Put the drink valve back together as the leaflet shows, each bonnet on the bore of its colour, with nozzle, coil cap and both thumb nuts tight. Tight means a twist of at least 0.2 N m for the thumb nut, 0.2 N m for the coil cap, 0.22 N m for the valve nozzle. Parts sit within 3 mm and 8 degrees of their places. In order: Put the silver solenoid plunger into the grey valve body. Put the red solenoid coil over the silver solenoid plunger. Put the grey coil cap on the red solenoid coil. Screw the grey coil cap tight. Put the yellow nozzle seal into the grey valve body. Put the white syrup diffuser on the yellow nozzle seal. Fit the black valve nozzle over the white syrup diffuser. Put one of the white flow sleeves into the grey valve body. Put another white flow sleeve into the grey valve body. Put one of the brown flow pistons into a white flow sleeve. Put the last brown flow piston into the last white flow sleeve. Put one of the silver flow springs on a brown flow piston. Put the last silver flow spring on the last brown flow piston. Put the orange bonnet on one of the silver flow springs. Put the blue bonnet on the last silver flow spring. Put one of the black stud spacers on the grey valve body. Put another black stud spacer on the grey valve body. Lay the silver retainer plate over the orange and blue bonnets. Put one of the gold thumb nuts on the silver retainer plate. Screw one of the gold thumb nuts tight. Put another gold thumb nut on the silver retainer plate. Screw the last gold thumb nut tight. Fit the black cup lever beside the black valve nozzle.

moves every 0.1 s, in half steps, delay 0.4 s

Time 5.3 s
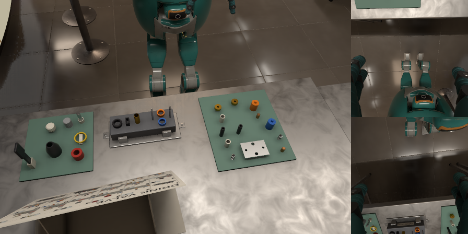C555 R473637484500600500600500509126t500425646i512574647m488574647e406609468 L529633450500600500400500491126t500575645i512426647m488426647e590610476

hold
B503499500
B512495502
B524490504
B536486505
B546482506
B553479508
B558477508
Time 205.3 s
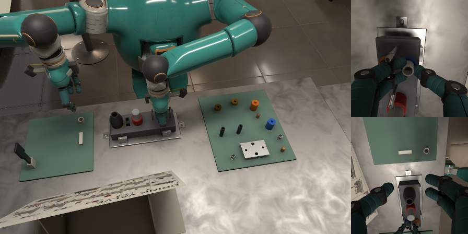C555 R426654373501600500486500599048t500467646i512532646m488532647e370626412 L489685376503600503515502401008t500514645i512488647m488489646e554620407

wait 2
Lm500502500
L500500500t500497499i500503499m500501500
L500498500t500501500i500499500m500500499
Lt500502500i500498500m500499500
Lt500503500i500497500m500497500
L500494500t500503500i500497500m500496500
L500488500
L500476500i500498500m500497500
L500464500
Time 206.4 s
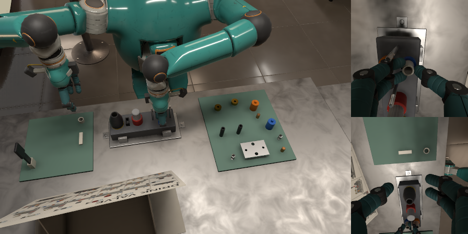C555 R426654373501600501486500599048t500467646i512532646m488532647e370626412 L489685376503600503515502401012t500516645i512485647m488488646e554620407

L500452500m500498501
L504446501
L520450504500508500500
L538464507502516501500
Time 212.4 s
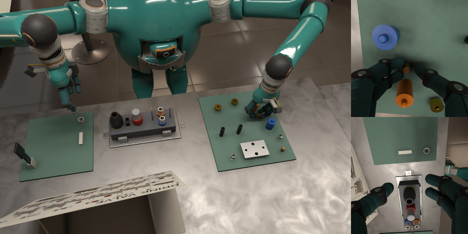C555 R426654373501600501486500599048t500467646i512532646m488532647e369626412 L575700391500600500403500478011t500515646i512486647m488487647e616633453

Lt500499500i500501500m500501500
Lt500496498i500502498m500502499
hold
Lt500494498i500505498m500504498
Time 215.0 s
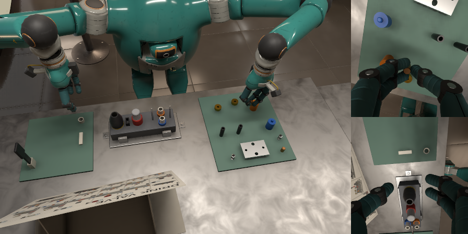C555 R426654373501600501486500599048t500467646i512532646m488532647e370627411 L562680391500600500411500454000t500509646i512493647m488492647e612626448

L445488496501464502500
L445490496499464502500
L445490496500464500500e467480469
L445488496500464500500
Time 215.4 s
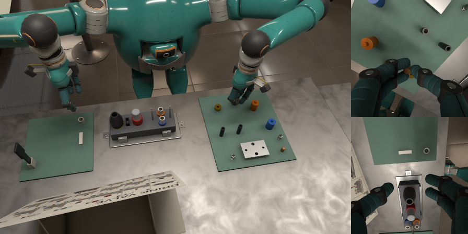C555 R426654373501600500486500599048t500467646i512532646m488532647e370627411 L551677390500600500427500431000t500509646i512493647m488492647e607625440

L445488496500464500500
L445490496500464500500
L445488496500464500500
L445488496500464500500
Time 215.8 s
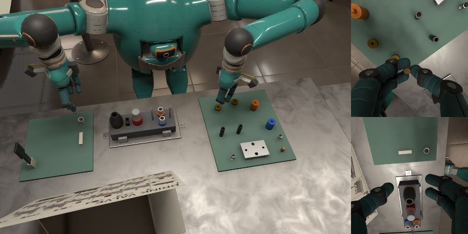C555 R426654373501600500486500599048t500467646i512532646m488532647e370627411 L539675389499600501448500414000t500509646i512493647m488492647e601622433

L445488496500464500500
L445490496500464500500
L445488496500464500500
L445488496500466500500
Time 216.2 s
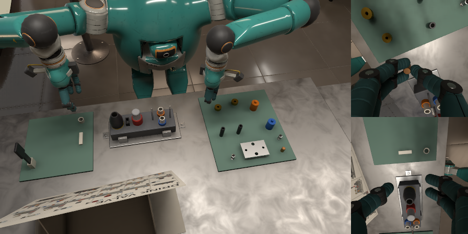C555 R426654373501600501486500599048t500467646i512532646m488532647e370627411 L525672388500600500477500403000t500509646i512493647m488492647e590617424

L443490495499470502500
L443492495499474502500
L443494495500486500500e447484482
L441498495500496500500
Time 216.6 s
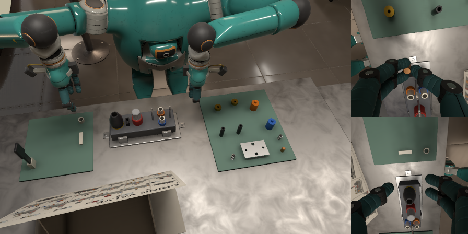C555 R426654373501600501486500599048t500467646i512532646m488532647e370627411 L513669387500600500503500400000t500509646i512493647m488492647e580614419

L439500496
L439504496
L447518497
L461532499
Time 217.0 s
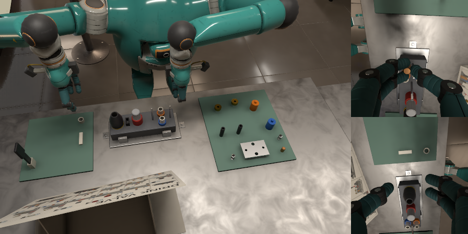C555 R426654373501600500486500599048t500467646i512532646m488532647e370626411 L500668386500600500515501401000t500509646i512493647m488492647e569611415

L480538498
L494536498
L500528500
L500518500
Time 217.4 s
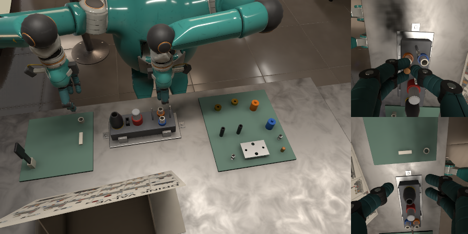C555 R426654373501600501486500599048t500467646i512532646m488532647e370626411 L489672386500600501515501401000t500509646i512493647m488492647e559613411

hold
hold
hold
hold
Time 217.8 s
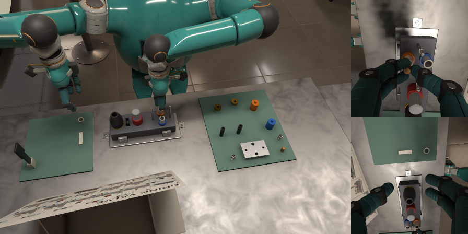C555 R426654373501600501486500599048t500467646i512532646m488532647e370626411 L488678385499600500515500401000t500509646i512493647m488492647e559616409

hold
L500500500
L500502500501500498500
L500504500502500499500
L498504499502500499500
hold
L501504498
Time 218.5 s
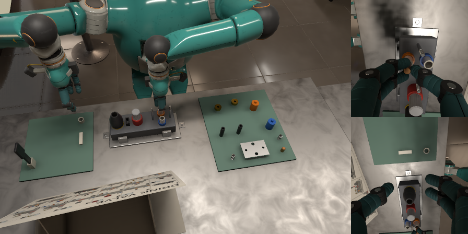C555 R426654373501600500486500599048t500467646i512532646m488532647e370626411 L488678385500600500515500401000t500509646i512493647m488492647e559616409

L501504498
L500504500
L500504500
L500504500
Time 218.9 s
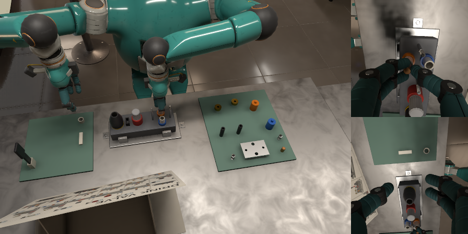C555 R426654373501600501486500599048t500467646i512532646m488532647e370626411 L488679385500600502515501401000t500509646i512493647m488492647e558616409

L500504500
L500504500
L500506500
hold
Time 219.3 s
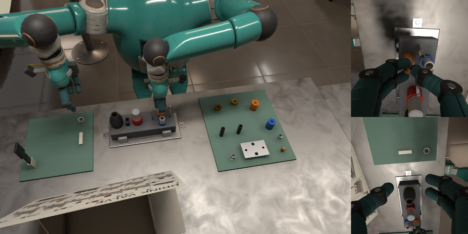C555 R426654373501600501486500599048t500467646i512532646m488532647e370626411 L488680385500600501515501401000t500509646i512493647m488492647e558617409

L500504500
hold
hold
L500500500
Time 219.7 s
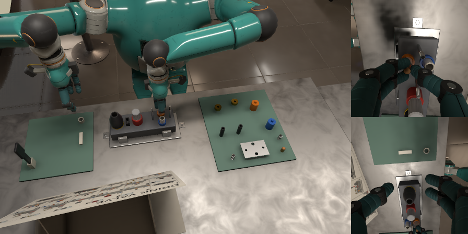C555 R426654373501600501486500599048t500467646i512532646m488532647e370626411 L488681385500600502515501401000t500509646i512493647m488492647e558617409

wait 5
Lt500497498i500503499m500503499
L500498500t500501499i500498500m500498500
Lt500507500i500492500m500493500
L500498500t500508500i500490500m500491500
L500494500t500507500i500491500m500491500
L499486502i500493500m500493500
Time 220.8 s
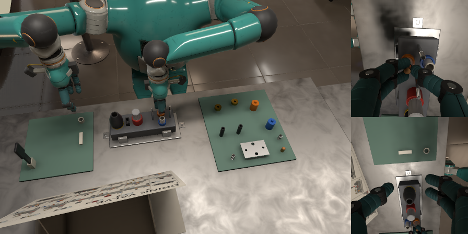C555 R426654373501600501486500599048t500467646i512532646m488532647e370627411 L488681385500600502515501401001t500510646i512493647m488492647e558617408

L499476502i500497500m500498500
L502466501i500499500
L509456497i500501500
L521452494m500501500
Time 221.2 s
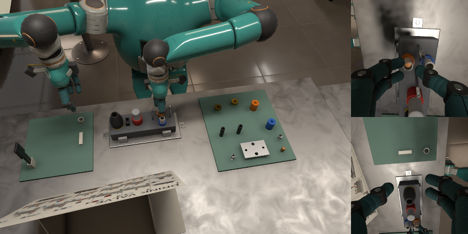C555 R426654373501600501486500599048t500467646i512532646m488532647e370626411 L488679385500600502515501401019t500518645i512483647m488482647e558617409

L537468488
L553486484
L560498482
L562500481
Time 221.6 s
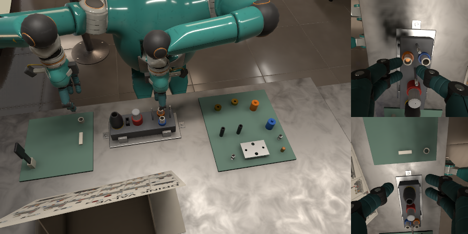C555 R426654373501600500486500599048t500467646i512532646m488532647e370626411 L490670385500600502515501401019t500518645i512482647m488482646e559613411

L561504483
L559506484
L560508482
L560508482
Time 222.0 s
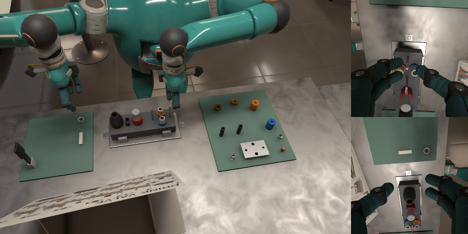C555 R426654373501600501486500599048t500467646i512532646m488532647e370627411 L500669381500600501515501401019t500518645i512482647m488483646e566613413

L561508485
L561510485
L559510484e534504519
L560510482
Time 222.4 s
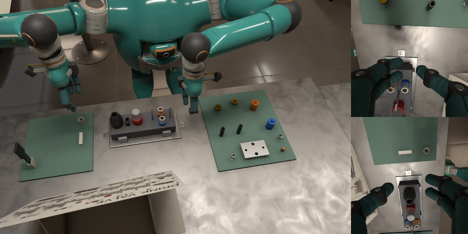C555 R426654373501600500486500599048t500467646i512532646m488532647e370627411 L515670377500600502515502401019t500518645i512482647m488483646e578616416

L560510482
L560512482500498500500
L560508482
L560510482
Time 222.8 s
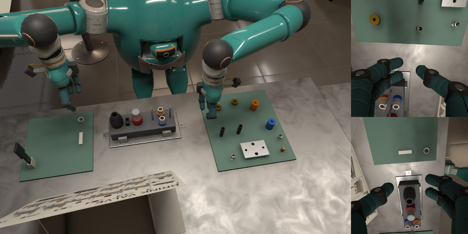C555 R426654373501600500486500599048t500467646i512532646m488532647e369626412 L528672374500600501515501401019t500518645i512482647m488483646e586618420

L560510482
L561510483
L561510485
L559510484
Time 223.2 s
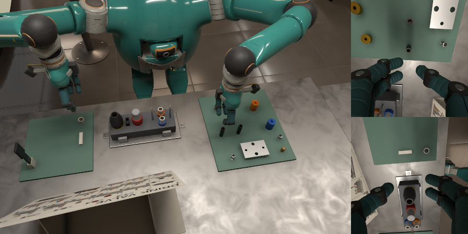C555 R426654373501600501486500599048t500467646i512532646m488532647e369626412 L540674370500600502516502401019t500518645i512482647m488483646e591620423

L560510482498500499500
L560510482
L560510482
L560510482
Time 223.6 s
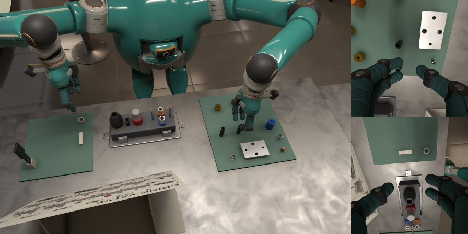C555 R426654373501600500486500599048t500467646i512532646m488532647e369626412 L555677366500600501516502401019t500518645i512482647m488483646e597623427

L558510482
L560510482e506502508
L561510483
L560508482
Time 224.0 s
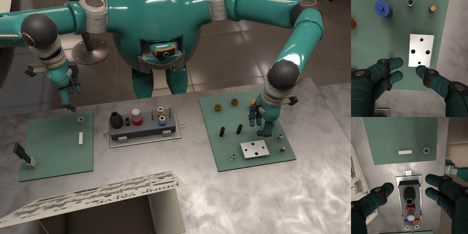C555 R426654373501600500486500599048t500467646i512532646m488532647e369626412 L568679362500600501516501401019t500518645i512482647m488483646e600626429

L560508482
L557516484
L543530488
L529544492
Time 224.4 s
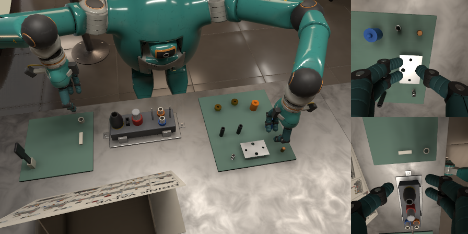C555 R426654373501600500486500599048t500467646i512532646m488532647e370627411 L581681358500600501516501401019t500518645i512482647m488483646e601627430

L516546496
L504538499
L500526500
L500516500
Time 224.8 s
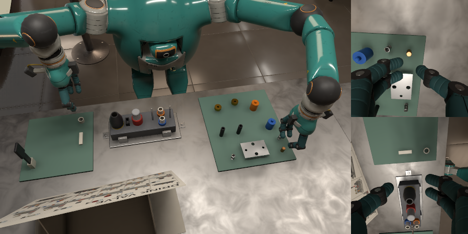C555 R426654373501600500486500599048t500467646i512532646m488532647e370627411 L591687356500600501516501401019t500518645i512482647m488483646e602631429

L498508499
hold
L500500500
hold
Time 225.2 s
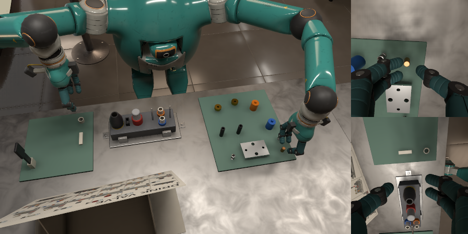C555 R426654373501600501486500599048t500467646i512532646m488532647e370627411 L591693356500600501516501401019t500518645i512482647m488483646e602633429

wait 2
L500502500
L500506500
L498508499
L498510499
L499510502
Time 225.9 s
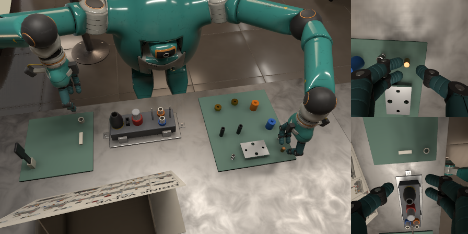C555 R426654373501600500486500599048t500467646i512532646m488532647e370627411 L591694356500600501516501401019t500518645i512482647m488483646e602633429

L499510502
L500510500
L498510499
L498510499
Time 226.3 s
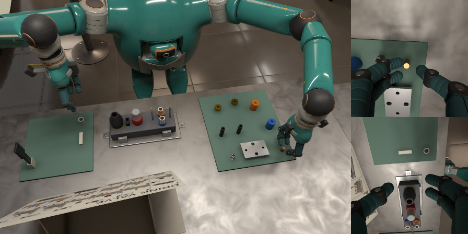C555 R426654373501600501486500599048t500467646i512532646m488532647e370627411 L591696356500600501516501401019t500518645i512482647m488483646e603634429

L500510500
L500510500498500501500
L500508500
L499506502
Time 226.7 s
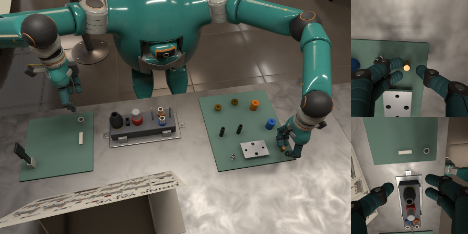C555 R426654373501600501486500599048t500467646i512532646m488532647e370627411 L591698356500600501516501401019t500518645i512482647m488483646e603635429

L499504502
hold
hold
Lt500496500i500504500m500504500
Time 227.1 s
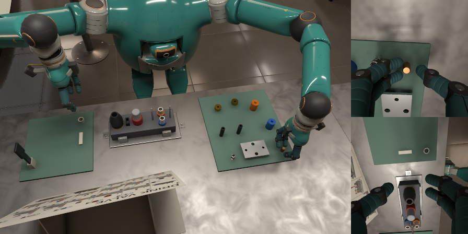C555 R426654373501600500486500599048t500467646i512532646m488532647e370627411 L591700356499600500516500401019t500518645i512482647m488483646e603636430

Lt500495500i500505500m500505500
Lt500495500i500505500m500505500
Lt500495500i500505500m500505500
Lt500495500i500505500m500505500
Lt500495500i500505500m500505500
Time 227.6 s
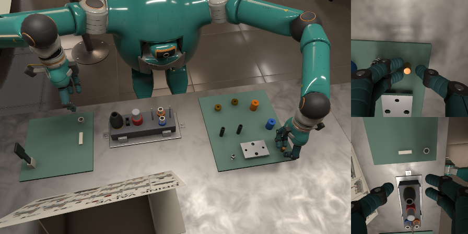C555 R426654373501600501486500599048t500467646i512532646m488532647e370627411 L591700356499600500516500401016t500517645i512484647m488484647e603636430

Lt500495500i500505500m500505500
Lt500501500i500500499m500505500
Lt500497498i500503498m500502498
Lt500496498m500502498
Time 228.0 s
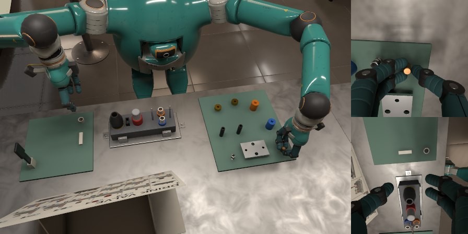C555 R426654373501600501486500599048t500467646i512532646m488532647e370627411 L591700356499600500516500401004t500511646i512490647m488490647e603636430

Lt500495498i500504499
Lm500502499
hold
hold
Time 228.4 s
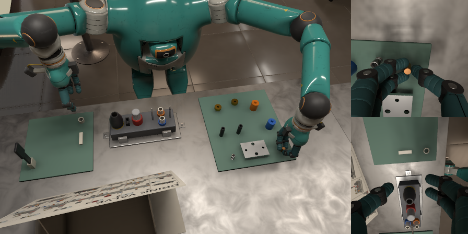C555 R426654373501600501486500599048t500467646i512532646m488532647e370627411 L591700356499600500516500401002t500510646i512491646m488492647e603636430

L501494498
L501488498
L500476500
L499466502
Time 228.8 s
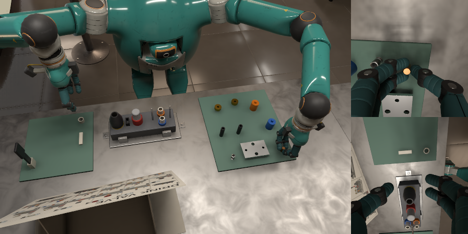C555 R426654373501600501486500599048t500467646i512532646m488532647e370627411 L591700356499600500516500401001t500509645i512492647m488492646e603636430

L498452501
L491444502
L474450505
L455466510e492474500
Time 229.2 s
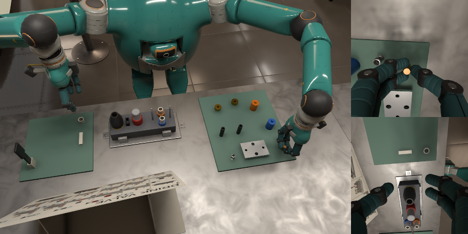C555 R426654373501600501486500599048t500467646i512532646m488532647e370627411 L591696356499600500516500401001t500509645i512492647m488492646e603635430

L445478511e490478497
L442484512
L440486511
L440486511
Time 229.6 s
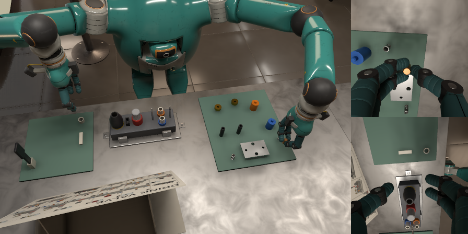C555 R426654373501600501486500599048t500467646i512532646m488532647e370627411 L585685357499600500516500401001t500509645i512492647m488492646e602629430

L438486513502500501500
L438486513
L440486511
L440484511
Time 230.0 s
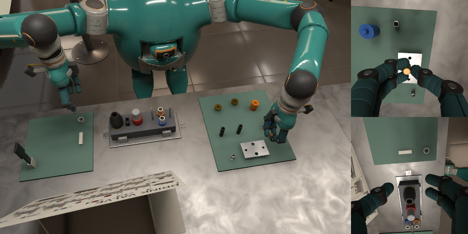C555 R426654373501600500486500599048t500467646i512532646m488532647e370627411 L572682359500600500516500401001t500509645i512492647m488492646e600627429

L440484511
L440486513
L440486511
L440486511
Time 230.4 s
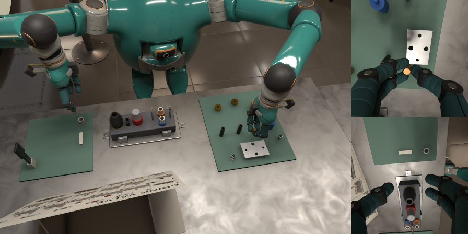C555 R426654373501600501486500599048t500467646i512532646m488532647e370627411 L559679362500600500516500401001t500509645i512492647m488492646e597625427

L440486511
L440486511
L440484511e471482485
L440484511
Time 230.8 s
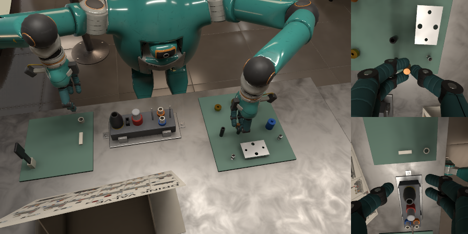C555 R426654373501600501486500599048t500467646i512532646m488532647e370627411 L548676364500600500516500401001t500509645i512492647m488492646e593623424

L440486511
L440486511
L440484511
L440484511501500498500
